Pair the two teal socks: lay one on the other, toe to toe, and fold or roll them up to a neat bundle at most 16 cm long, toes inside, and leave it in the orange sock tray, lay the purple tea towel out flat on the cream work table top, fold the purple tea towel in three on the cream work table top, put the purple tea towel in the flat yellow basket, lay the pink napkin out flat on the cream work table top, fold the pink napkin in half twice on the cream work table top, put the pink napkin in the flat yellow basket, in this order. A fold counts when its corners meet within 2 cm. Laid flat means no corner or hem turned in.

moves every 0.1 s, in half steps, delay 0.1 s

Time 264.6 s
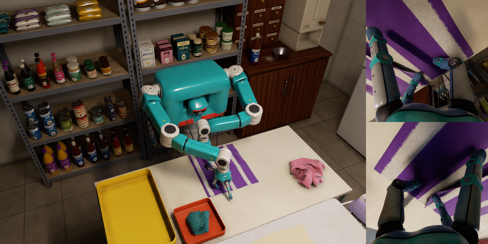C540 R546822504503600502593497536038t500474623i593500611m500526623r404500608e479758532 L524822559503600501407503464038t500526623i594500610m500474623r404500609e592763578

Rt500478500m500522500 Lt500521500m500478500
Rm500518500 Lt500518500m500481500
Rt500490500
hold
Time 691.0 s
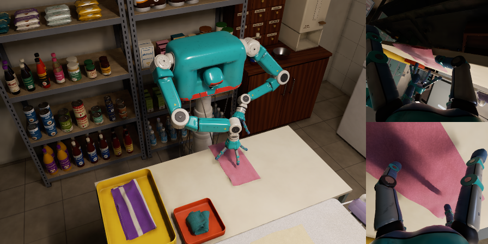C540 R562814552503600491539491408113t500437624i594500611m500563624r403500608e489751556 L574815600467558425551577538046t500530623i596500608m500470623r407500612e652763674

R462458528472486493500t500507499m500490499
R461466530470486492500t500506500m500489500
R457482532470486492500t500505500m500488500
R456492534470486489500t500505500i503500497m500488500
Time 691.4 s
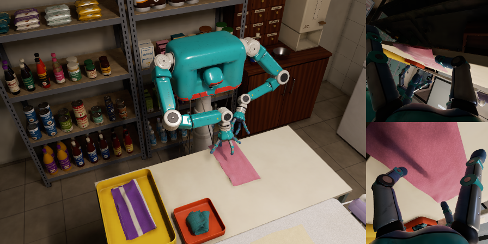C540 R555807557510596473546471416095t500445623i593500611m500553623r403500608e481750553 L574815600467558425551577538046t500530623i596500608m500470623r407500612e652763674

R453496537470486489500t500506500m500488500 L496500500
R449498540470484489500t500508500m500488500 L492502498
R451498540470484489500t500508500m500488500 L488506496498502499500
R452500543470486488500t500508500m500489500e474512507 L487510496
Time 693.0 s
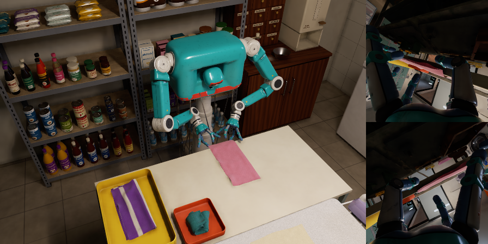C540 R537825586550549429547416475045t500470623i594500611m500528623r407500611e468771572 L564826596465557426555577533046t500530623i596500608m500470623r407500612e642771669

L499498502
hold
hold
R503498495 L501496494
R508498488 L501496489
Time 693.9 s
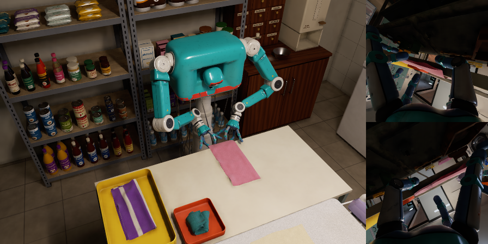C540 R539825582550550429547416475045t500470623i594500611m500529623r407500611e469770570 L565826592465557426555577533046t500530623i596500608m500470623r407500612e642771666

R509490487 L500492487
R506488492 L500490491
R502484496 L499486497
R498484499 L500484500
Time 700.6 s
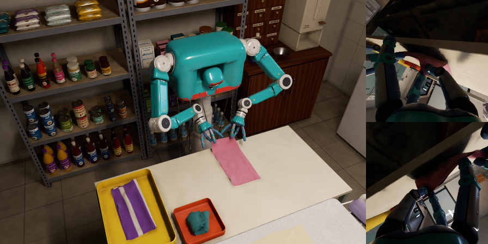C540 R539812577548559435544420460000t500496625i577500621m500509628r424500621e465763561 L570813588462564433548576545000t500503625i577500621m500491628r420500620e652762656

R500458496520508496500 L505458494519496507500
R500458496520508496500e490482484 L503458495519496507500r501500500
R500460496519506498500 L503458495519494507500r502500501
R503460495519506498500 L503460495519494507500r503500501
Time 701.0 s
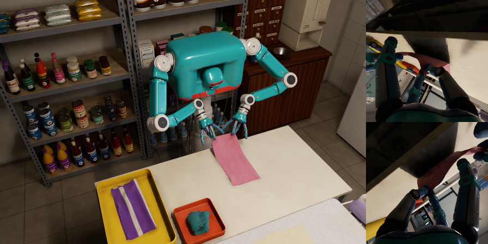C540 R539803576546568443539427444000t500496625i576500622m500509628r424500622e462758557 L571804586460571442541570558000t500503625i575500622m500491628r422500621e657754647

R503460495521506497500 L503460495519496507500e515460461
R502460492521506497500 L504462493520496505500
R501462489521506499500 L505462489520496505500
R501464489521506499500 L504462487520496505500
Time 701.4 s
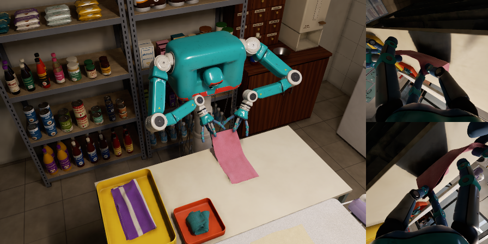C540 R540796575545575451535435433000t500496625i576500622m500509628r424500622e460755555 L571797585459576450536564568000t500503625i575500622m500491628r425500622e659747641

R503466490519504498500e491474482 L504464487519496507500
R504468488517504497500 L504468488517496506500
R504476491514504498500 L504476491513496504500
R503484495512502499500 L503482495510498503500
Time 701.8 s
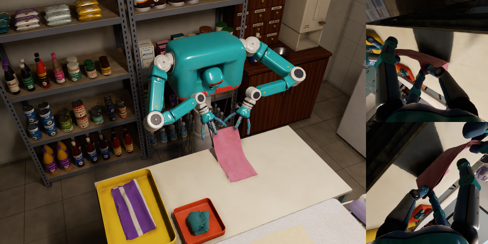C540 R540790572544580460532445423000t500496625i576500622m500509628r424500622e458750552 L572790582457581460531555578000t500503625i575500622m500491628r425500622e661739634

R502490496 L501488498
hold
L499496502
hold
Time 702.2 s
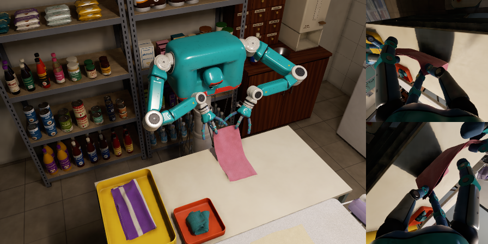C540 R541788571544582464531449420000t500496625i576500622m500509628r424500622e457749551 L573788582456582463529552580000t500503625i575500622m500491628r425500622e661737632

R499496502
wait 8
R501496498503500499500 L499494497503500499500
R502494496507500499500 L502492492506498501500
R502492492511500496500 L504492488509500500500
R503492490512500495500 L507492486511500501500
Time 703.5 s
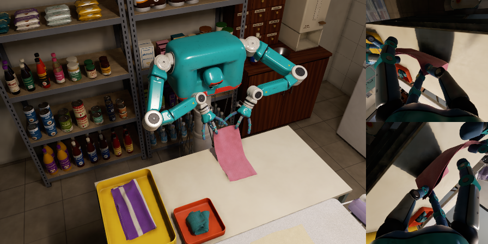C540 R541787571545583467531451418000t500496625i576500622m500509628r424500622e455748550 L573788580456583466529549582000t500503625i575500622m500491628r425500622e661735630

R502492487513500495500 L506492483511500501500
R502492487513498495500 L508492479513500502500
R502494483513498495500 L506492479513500502500
R504496482514498494500r501500500 L507492477513500500500
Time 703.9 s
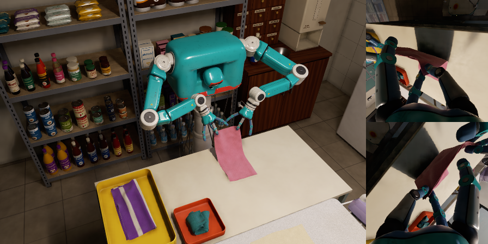C540 R542787568548584474529457414000t500496625i576500622m500509628r424500622e452746550 L574787577455585472529543586000t500503625i575500622m500491628r425500622e661732627

R504496482516500495500 L506496479513500500500
R504494482515500496500 L506496479512500499500
R507496481513498497500 L506498479512502499500
R507496481513498497500 L508500475512502499500
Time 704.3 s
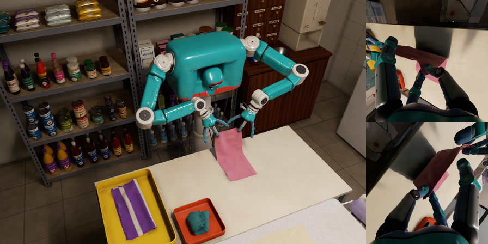C540 R543786564551585484528466410000t500496625i576500622m500509628r425500622e447743549 L576787572455587481529534589000t500503625i575500622m500491628r425500622e659729623

R506500479513496500500e496478489 L509504473513502497500
R506500474513496502500 L509504473511502496500
R510502471513496502500 L510506471511502496500
R511504470514496503500 L510506471513502497500
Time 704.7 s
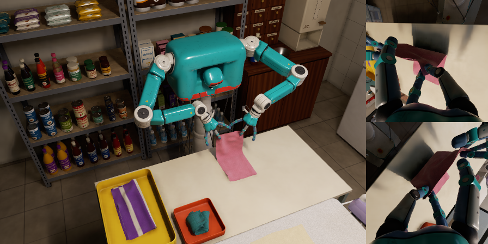C540 R544787559551586494531475408000t500496625i576500622m500509628r425500622e446739547 L578788566457589489531526592000t500503625i575500622m500491628r425500622e656728618

R511506470513496504500 L509508473511502496500
R511506470512496504500 L509510473509502495500
R510508471512496504500 L511512474508502497500
R508512470512496504500 L511512472508502497500
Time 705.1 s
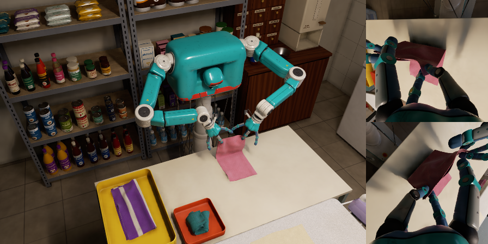C540 R547789553549587504534485407000t500496625i576500622m500509628r425500622e448736545 L580791560459591498533517593000t500503625i575500622m500491628r425500622e651728613

R510516471511496505500 L510514471509502495500
R511516470509496504500 L510514471507502495500
R511518470509496504500 L511514474506500496500
R511518470508496506500 L511514474504500496500e475498479
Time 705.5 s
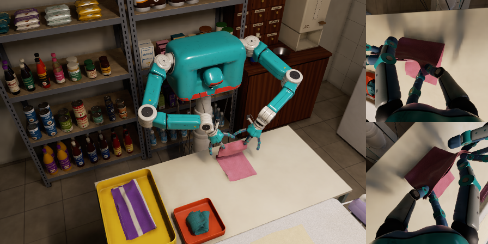C540 R549793545546588514537495407000t500496625i576500622m500509628r425500622e454736544 L583795553461592505535510593000t500503624i575500622m500491628r425500622e644730608

R511518472507496508500 L509514473504500496500
R511516472505496507500 L507516472504500496500
R511518472505496507500 L506518474504502496500
R511518472504496506500 L508516475504502496500
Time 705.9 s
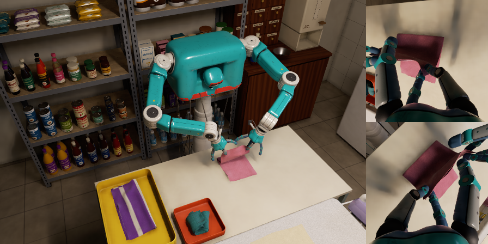C540 R552798539540589520540502409000t500496625i576500622m500509628r425500622e461737544 L585799547464593508535505593000t500502624i575500622m500491628r425500622e638731603

R511518474504496506500 L507518477503500495500
R509518473502498505500 L506518479501500494500
R508520475501500507500 L505520480
R508518479499500506500 L505518480502502496500
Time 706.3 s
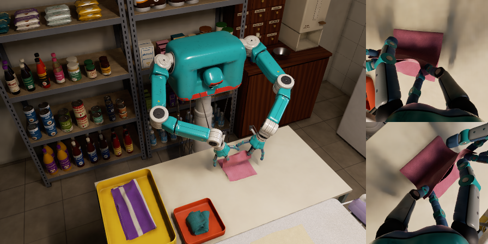C540 R554802533536590523542506410000t500497625i576500622m500509628r425500622e467738544 L586803542467594511536502593000t500502624i575500622m500491628r425500622e632732600

R507514486500498504500 L505514485
R503510490 L503506490499500497500
R500504496499500502500
L500498500
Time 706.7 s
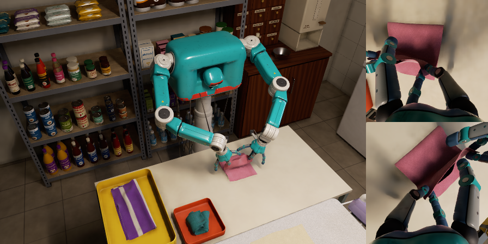C540 R555806529533591524543508410000t500497625i576500622m500509628r425500622e473739545 L587807539469594512537500593000t500502624i575500622m500491628r425500622e626733598

hold
hold
R499498502
L499498502
R501502498498500504500 L501502498499500497500
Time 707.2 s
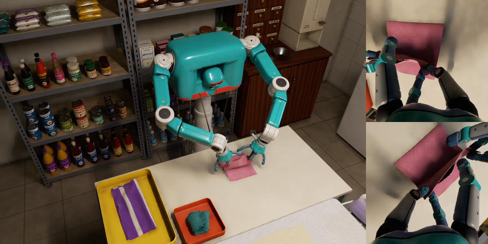C540 R555806529533592524543508410000t500497625i576500622m500509628r425500622e473739545 L587807538469594511537501593000t500502624i575500622m500491628r425500622e626733598

R504504493497498505500 L502506492498502495500
R505506489495498506500 L504510488497502492500
R506510487492498507500 L504512487497502492500
R506512487491498509500 L502512487497502492500
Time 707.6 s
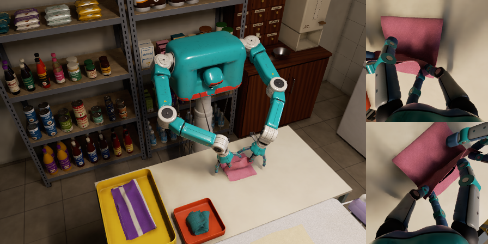C540 R556808527529593521543507410000t500497625i576500622m500509628r425500622e476738545 L588809536473596511538500593000t500502624i575500622m500491628r425500622e623733597

R506512487493498510500 L504510488495500491500
R505510489493500510500 L503512490495500491500
R504508491491500509500 L503512490495500493500
R504510493492502507500 L502512492495500493500
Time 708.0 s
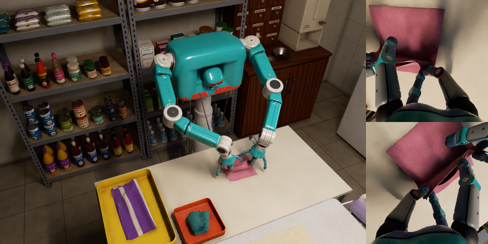C540 R557811524522596516544505410000t500497625i576500622m500509628r425500622e482738546 L589812533479597508538500592000t500502624i575500622m500491628r425500622e618734595

R505512494494504508500 L502512492495498493500
R506512492494504508500 L499512493495498493500
R506510492491502509500 L501510494493498492500
R504508493491504509500 L500508496493496492500
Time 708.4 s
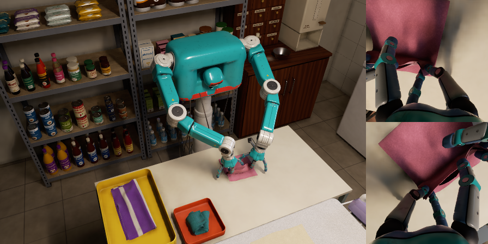C540 R558815522515598510541503409000t500497625i576500622m500509628r425500622e489738548 L589816531485599503537503593000t500502624i575500622m500491628r425500622e614735595

R504506496494506508500 L499506497494496495500
R502506496495508506500 L501506498496494496500
R504506497494508504500 L501504498497492496500
R502506496494510504500 L501504498496492498500
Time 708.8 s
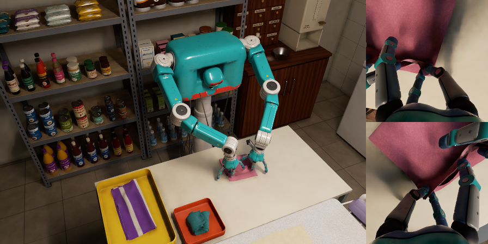C540 R559817520511599505536501407000t500497625i576500622m500509628r425500622e493738549 L590818530489599499533505594000t500502624i575500622m500491628r425500622e614736595

R501504498496510504500 L499504497496492498500
R503504499496508503500 L501502498496492498500
R502502501496508503500 L500500500497494496500
R498502499496506503500 L500500500497496496500
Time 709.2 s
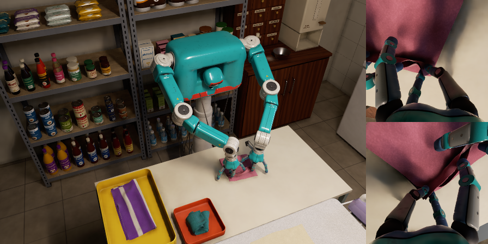C540 R559819519508600501530499405000t500497625i576500622m500509628r425500622e495738550 L590819529490599496528506596000t500502624i575500622m500491628r425500622e614736595

R498498499499504502500 L499498502496496498500
R499498502 L499498502
L501500503500500500500
hold
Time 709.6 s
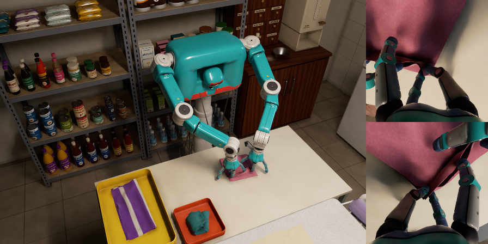C540 R559819519508600501528499404000t500497625i576500622m500509628r425500622e495738550 L590819529491599495526508596000t500502624i575500622m500491628r425500622e615736595

L499498502
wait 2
Rt500510494i502500499m500481490r497500499 Lt500492495i503500499m500519490r497500499
Rt500500497i510500495m500493494r489500494 Lt500502498i511500494m500508494r489500494
Rt500489498i516500491m500504495r482500489 Lt500512499i515500491m500496495r487500493
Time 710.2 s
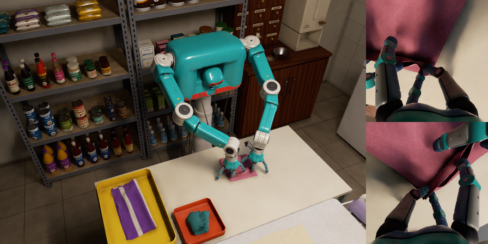C540 R559819519508600501528499404000t500496625i579500620m500509627r421500620e495738550 L590819529491599495526507596000t500503624i579500621m500491628r421500620e615736595

Rt500486499i514500491m500508496 Lt500514499i513500492m500493495r485500491
Rt500487499i510500492m500510497r489500492 Lt500513500i511500492m500490497r488500491
Rt500494500i504500496m500507500 Lt500506500i508500494m500493500
Rt500499500i505500495m500503500r496500497 Lt500501500
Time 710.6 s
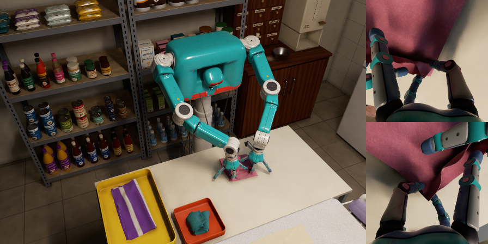C540 R559819519508600501528499404021t500482623i591500613m500516623r406500610e495738550 L590819529491599495526507596020t500517623i594500611m500484623r406500610e615737595

Rt500501500 Lr498500498
R500496500498498499500
R498498499 L502498501497502501500
R497500496496496500500 L504498500495504502500
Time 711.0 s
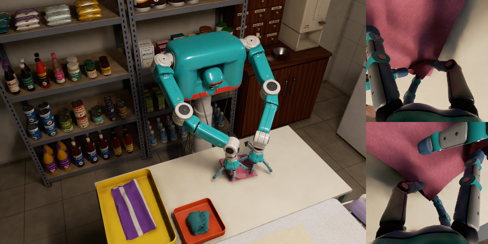C540 R559819519508600500529498404020t500483623i592500612m500517623r403500608e495738550 L590819529491599494527508596020t500517623i596500609m500483623r404500608e615737596

R499500493494496499500 L508498497493504501500
R502498492493496496500e498494495 L508498493492504503500
R501498489491498496500 L505498489492502503500
R501498485488498496500 L507498486489500504500
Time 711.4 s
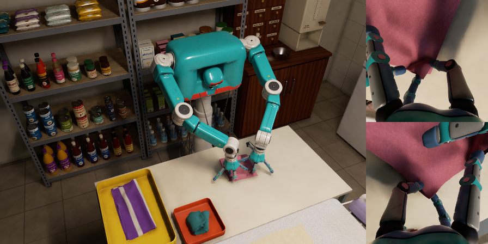C540 R559819517510599495531492405020t500483623i592500612m500517623r403500608e494738549 L592819527489599489529514595020t500517623i596500608m500483623r404500608e618737596

R504498484488498496500 L508498484487498503500
R505498485490498497500 L508498484489498504500
R505496485490500497500 L507496481489500504500
R504496482489500495500 L506496479489500504500
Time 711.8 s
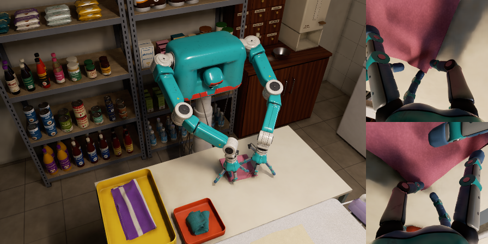C540 R560820513511599489532485406020t500483623i592500612m500517623r403500608e494738549 L593819523487597482528521594020t500517623i596500608m500483623r404500608e619738597

R504496482489500495500 L507496481489498504500
R503496486488498496500 L507494486489498504500
R502494487488498496500 L509490491489500504500e519494503
R499490488491500496500 L511482496489500504500
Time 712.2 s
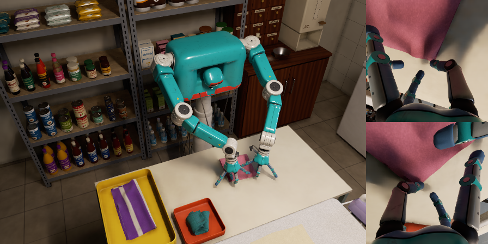C540 R561819509515597479532475409020t500483623i592500612m500517623r403500608e494737549 L595819519484595473527530592020t500517623i596500608m500483623r404500608e620738598

R498484490492500494500 L513472500491498505500
R496476494492500494500 L513470504493498505500
R494470495493500496500 L513470506496498503500
R492470498498500499500 L513472511500496500500
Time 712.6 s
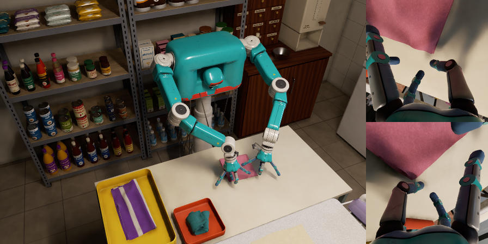C540 R561816507519595475531470410020t500483623i592500612m500517623r403500608e490736547 L598814519481593468525536590020t500517623i596500608m500483623r404500608e627736599

R490470502504498500500 L514472516503494499500
R488468505508498502500 L515474519503494499500
R488468507509498504500 L514472521503496499500
R485468513509496504500 L513470524503496499500
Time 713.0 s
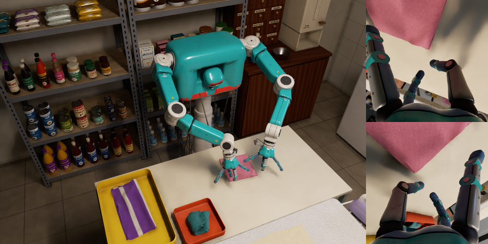C540 R559810507518596478532473409020t500483623i592500612m500517623r403500608e486733544 L601809522483594469521534592020t500517623i596500608m500483623r404500608e634732601

R485468517510496503500e480476486 L513470529503494499500
R481468520507498504500 L514472531503494499500
R483468521507498504500 L514474531503496499500
R484474519507498504500 L511478528e526478515
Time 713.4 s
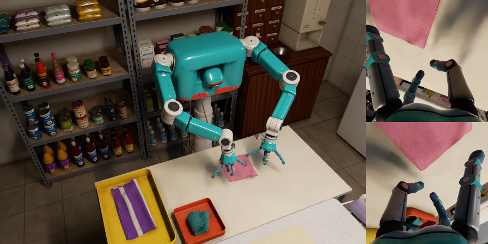C540 R555803511516597484535479409020t500483623i592500612m500517623r403500608e482728542 L604803528485594470518532593020t500517623i596500608m500483623r404500608e642728604

R487480513505498503500 L506484523502498501500
R493486510 L504490515502498501500
R497492505
hold
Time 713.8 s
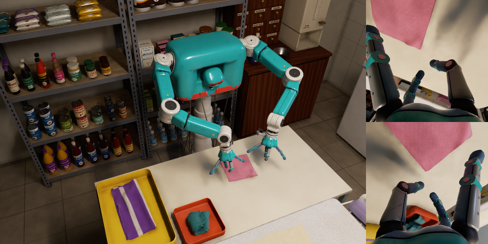C540 R553800513515598487536483408020t500483623i592500612m500517623r403500608e479725540 L606801532486595471517531594020t500517623i596500608m500483623r404500608e646724607

hold
Rt500499500m500501500 L498496504t500501500m500499500
R505498509502502501500t500490500m500510500 L502492519496502498500t500509500m500491500
R512498517503502504500t500482500m500518500 L505490540491504496500t500513500m500487500
R519500525504504506500t500476500m500524500 L507490566487508494500m500489500
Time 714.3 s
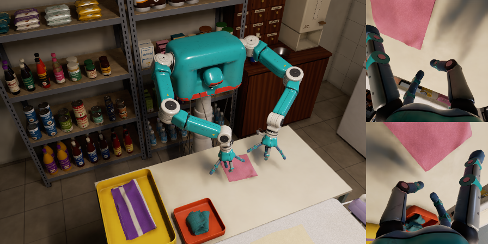C540 R553800514514598488536483408025t500480623i592500612m500519623r403500608e480725540 L606800533486594470517532593024t500519623i596500608m500481623r404500608e647724608

R523504529504506506500t500480500m500522500 L506488583486510493500
R526508533504506506500 L499488589484510492500
R527510531504506506500 L491490587484510492500
R526512529505506509500t500498500 L482498587480514495500
